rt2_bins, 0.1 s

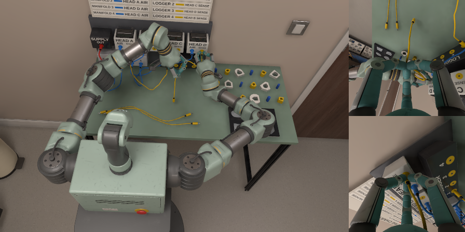R 712 -296 1046, 99 11 -13, -16 86 -48, 5, tips 0 -10 146, 9 5 146, -10 6 146. L 543 -180 1091, 0 -43 -91, 50 78 -37, 0, tips 0 8 134, 6 -4 134, -6 -4 134. Base. Camera -284 -134 2035, 53 -3 -85, 2 -100 5

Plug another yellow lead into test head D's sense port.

0 128 128 128 128 128 128 216 128 128 128 128 128 128 128 128 128 128 128 128 128 128 128 233 128 128 128 128 128 128 128 128 128 128 128 128
